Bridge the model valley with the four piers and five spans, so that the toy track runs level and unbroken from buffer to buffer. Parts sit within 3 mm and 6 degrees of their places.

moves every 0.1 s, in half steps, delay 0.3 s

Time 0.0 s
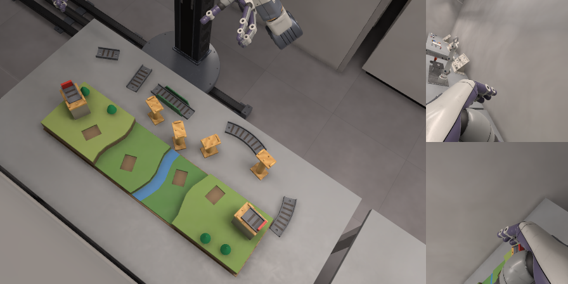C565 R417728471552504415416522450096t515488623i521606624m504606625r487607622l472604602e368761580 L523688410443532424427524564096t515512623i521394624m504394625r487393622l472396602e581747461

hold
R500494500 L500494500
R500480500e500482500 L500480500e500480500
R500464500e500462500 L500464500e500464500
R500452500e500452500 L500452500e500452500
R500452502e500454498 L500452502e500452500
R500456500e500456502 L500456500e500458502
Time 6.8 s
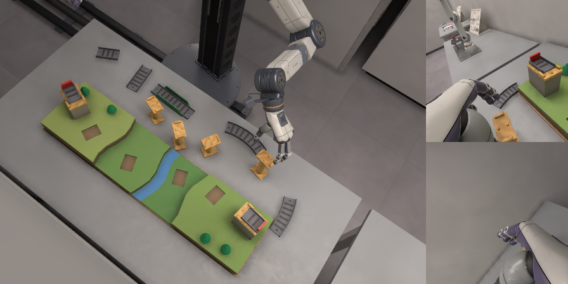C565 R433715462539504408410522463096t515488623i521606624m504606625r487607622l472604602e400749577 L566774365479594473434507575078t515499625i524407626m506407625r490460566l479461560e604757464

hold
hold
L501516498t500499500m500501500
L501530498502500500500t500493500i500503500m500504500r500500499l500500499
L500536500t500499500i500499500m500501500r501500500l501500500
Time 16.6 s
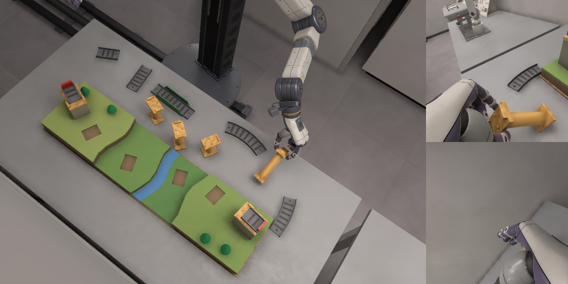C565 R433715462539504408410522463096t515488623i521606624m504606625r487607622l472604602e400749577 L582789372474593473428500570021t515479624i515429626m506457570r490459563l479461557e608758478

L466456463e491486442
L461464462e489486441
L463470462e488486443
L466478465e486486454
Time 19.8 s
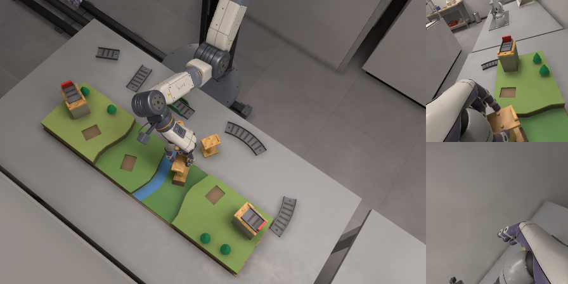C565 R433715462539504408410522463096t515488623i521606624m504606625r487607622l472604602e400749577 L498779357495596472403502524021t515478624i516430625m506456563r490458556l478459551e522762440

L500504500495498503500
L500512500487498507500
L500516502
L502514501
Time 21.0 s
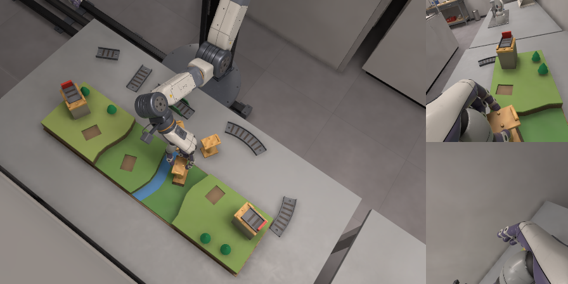C565 R433715462539503408410521463096t515488623i521606624m504606625r487607622l472604602e400749577 L498782356492594465403500524020t516478624i516430625m506456563r490458556l478459551e524765443

L500486500
hold
hold
hold
L500500502494498501500
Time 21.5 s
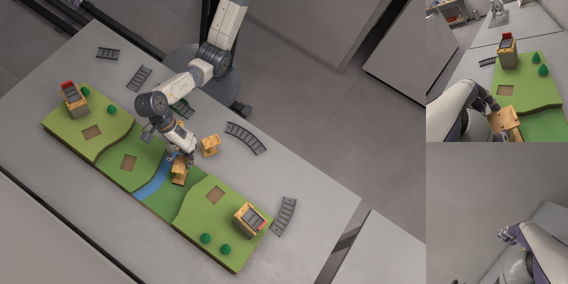C565 R432715462539504408410522463096t515488623i521606624m504606625r487607622l472604602e400749577 L498781356492594466403500524020t515478624i516430625m506456563r490458556l478459551e523764443

L499502502490498502500
L499506502t502490498i500510498r500499499
L500510500
L500514500
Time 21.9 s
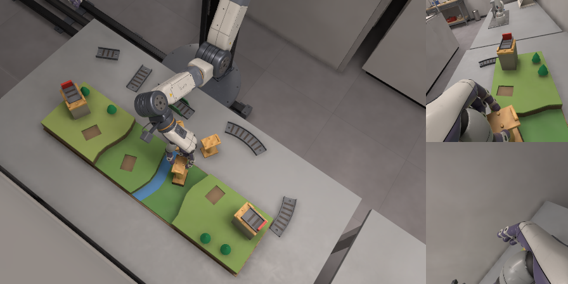C565 R432715462539504408410522463096t515488623i521606624m504606625r487607622l472604602e400749577 L499781357492593464403500523020t515478624i516430625m506456563r490458556l478459551e524765444

L500516500
hold
hold
L498506500t499490498
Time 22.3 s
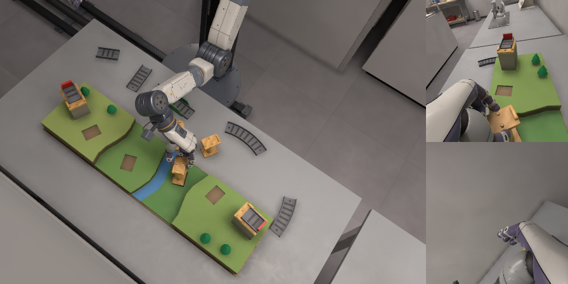C565 R432715462539504408410522463096t515488623i521606624m504606625r487607622l472604602e400749577 L498782356492592462403500523020t517478624i515430625m506456563r490457556l478459551e524766444

hold
hold
L500492500
L500482498t498491499i502511498
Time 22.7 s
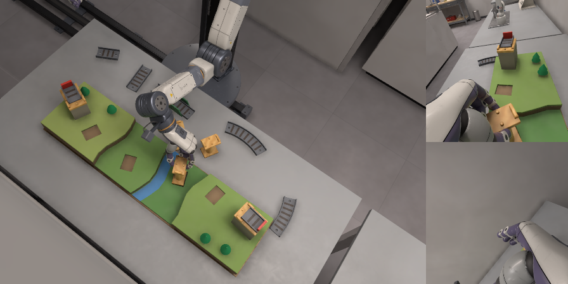C565 R432715462539504408410522463096t515488623i521606624m504606625r487607622l472604602e400749577 L498783357492592462403500523019t517477624i515430625m506456563r490457556l478459551e524766445

L500482498
L500490500
hold
Lt501489498
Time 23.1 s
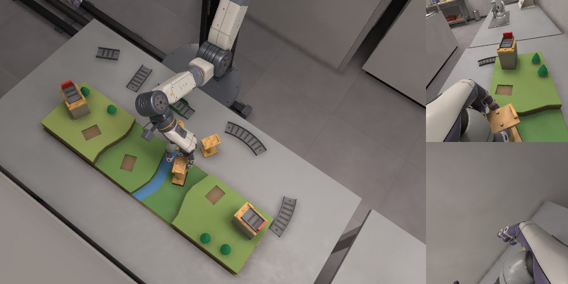C565 R432715462539504408410522463096t515488623i521606624m504606625r487607622l472604602e400749577 L498782357491592462403500523020t516478624i515430625m506456563r490457556l478459551e524766444

hold
L500502500
L500506500499498502500
L500510500
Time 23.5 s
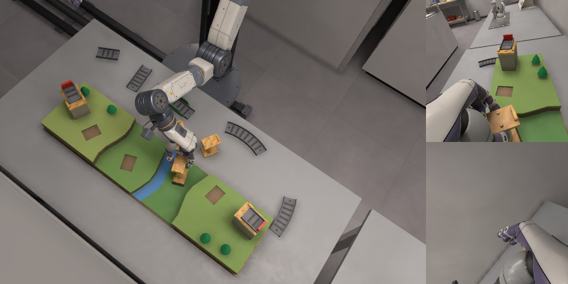C565 R433715462539504408410522463096t515488623i521606624m504606625r487607622l472604602e400749577 L498781357491592462403500523021t514478625i515430625m506456563r490457556l478459551e524765444

L500512500
L500514500
L500514500
L500512500
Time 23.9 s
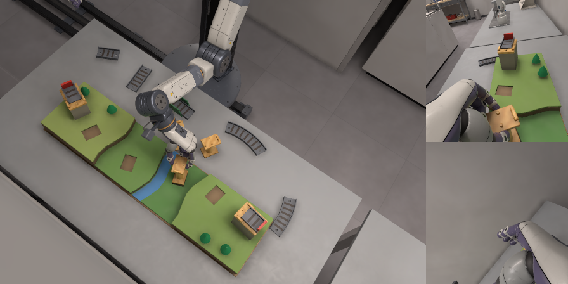C565 R432715462539504408410522463096t515488623i521606624m504606625r487607622l472604602e400749577 L498782357491592461402499522021t514478625i515430625m506456563r490457556l478459551e524766445

hold
hold
hold
hold
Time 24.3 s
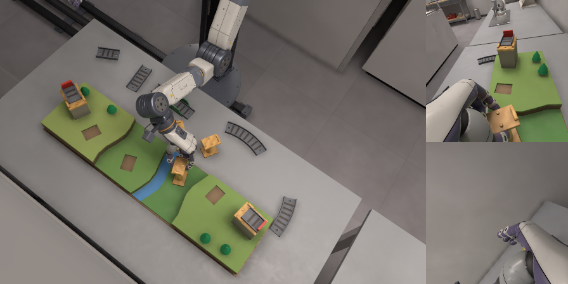C565 R432715462539504408410522463096t515488623i521606624m504606625r487607622l472604602e400749577 L498785356491592461402499522021t514478625i515430625m506456563r490457556l478459551e524766445

Lt501495499i500505499
Lt499500500i500501500
Lt500502500i500498500
Lt500504500i500496500
Lt500509500i500490500m500501503r500501502l500501501
Lt500507500m500500506r500503503l501503503
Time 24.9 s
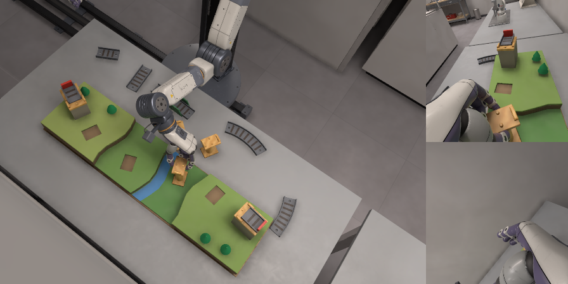C565 R433715462539504408410522463096t515488623i521606624m504606625r487607622l472604602e400749577 L498785357491592461402499522022t514479625i515429626m506456563r490457556l478459551e524766445

Lt501504500i500495500m500502507r500501505l500502505
Lm500500506r500501503
L500488500m500500505r500499505l500500502
L500464500m500499504r500501505l500499503
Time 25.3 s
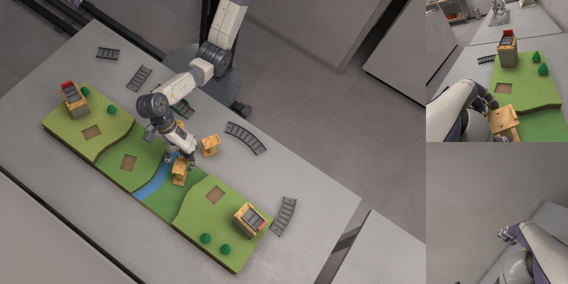C565 R432715462539504408410522463096t515488623i521606624m504606625r487607622l472604602e400749577 L498785356491592461402499522034t514487625i515420626m506456567r490459558l478461553e524766445

L500444500r500501505
L500438500e499484480
L500452500l501500501
L502474500
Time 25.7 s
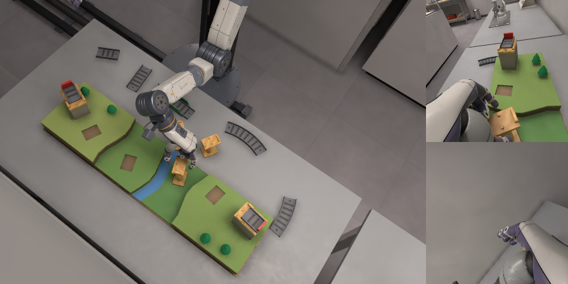C565 R432715462539504408410522463096t515488623i521606624m504606625r487607622l472604602e400749577 L498780356491592461402499522034t515487625i515420626m506456573r490459564l478461557e524766445

hold
Ll500501501
hold
hold
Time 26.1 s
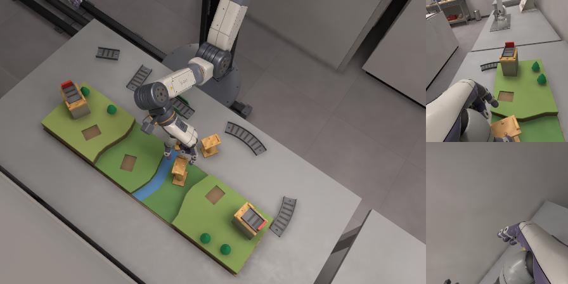C565 R432715462539504408410522463096t515488623i521606624m504606625r487607622l472604602e400749577 L499772357491592461402499522034t515487625i515420626m506456574r490460566l478461559e523763441

Lt500502500i501496500m500500504
Lt500510501i503488501m499495523
Lt500519500i505483501m498472544
Lt500522498i506479498m497449544
Lt500516497i506486497m500445527
Lt500508498i504492498m503462508
Lm503482500
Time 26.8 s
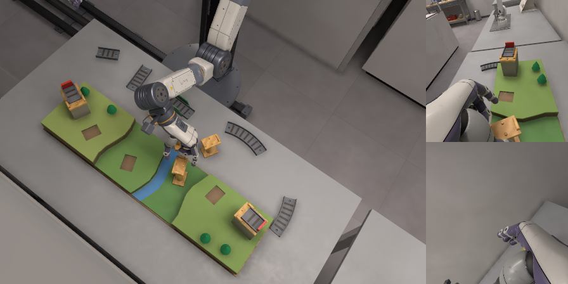C565 R432715462539504408410522463096t515488623i521606624m504606625r487607622l472604602e400749577 L499772357491592461402499522052t515496625i518408627m505452598r490460566l478461559e523763441

Lt500501500
hold
hold
hold
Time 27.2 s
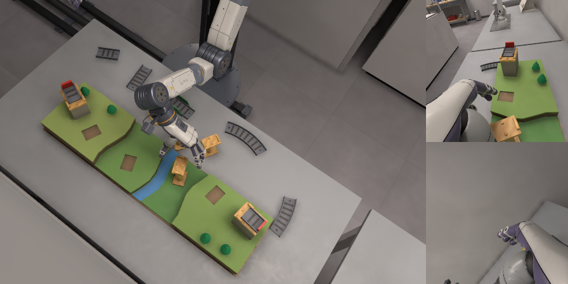C565 R432715462539504408410522463096t515488623i521606624m504606625r487607622l472604602e400749577 L499772357491592461402499522096t515512623i524394624m506396625r490460566l478461559e523763441

L500502506500508498500t500490501i500510501m500512500
L498506517499516494500i500512501m500513500
L499510529499526490500i500506500m500506500
L497510538501532487500t500495500i500504499m500504500
L498510540500536485500t500494501i500502500m500503500r500500499e534534535
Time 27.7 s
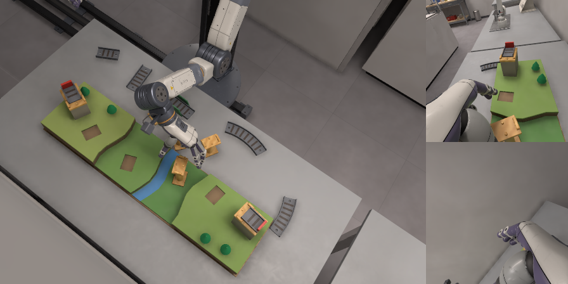C565 R432715462539504408410522463096t515488623i521606624m504606625r487607622l472604602e400749577 L499773357490592462403500525092t515507624i524400626m507400625r490460566l478461559e525765443

L498508540501538487500t500497500i500501500m500501500r500499500e527534543
L498504540501538489500t500499500i500500501m500501500r500499500
L498500540502538491500t500501500r500500501
L500502539502538493500i500501500
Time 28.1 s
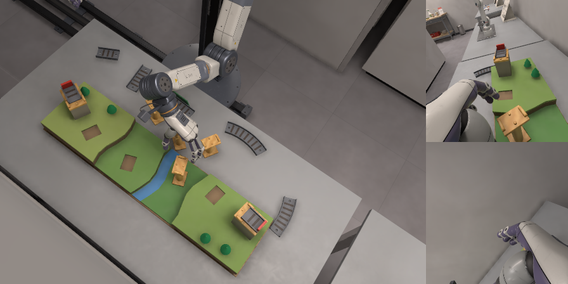C565 R433715462539504408410522463096t515488623i521606624m504606625r487607622l472604602e400749577 L498774364490593463410508543079t515500624i523406625m507406625r490460566l478461559e530770447

L500506539505538495500t500501500
L500510539505538497500
L499510537506538499500
L501512537504538501500
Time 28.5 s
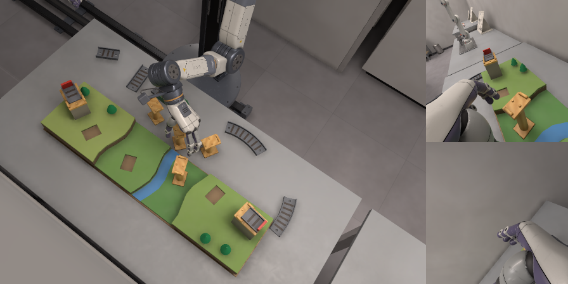C565 R432715462539504408410521463096t515488623i521606624m504606625r487607622l472604602e400749577 L498775373486594468428513568078t515499624i523407626m506407625r490460567l478461559e540776455

L501512537505538503500r500500499
L501514537505540505500e560508524
L501516535506538507500e560504524
L502520531504532507500
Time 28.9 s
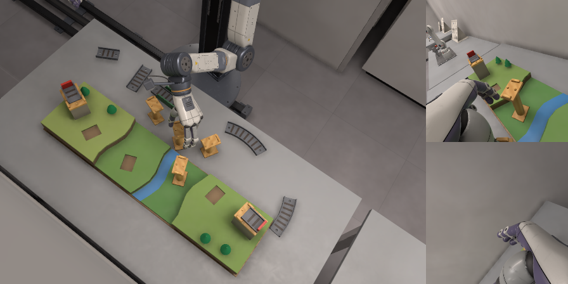C565 R432715462539504408410522463096t515488623i521606624m504606625r487607622l472604602e400749577 L497777380481595475446511584078t515500624i523407625m506407625r490460567l478461559e547778459

L500524525503524505500
L500518515501514504500
hold
hold
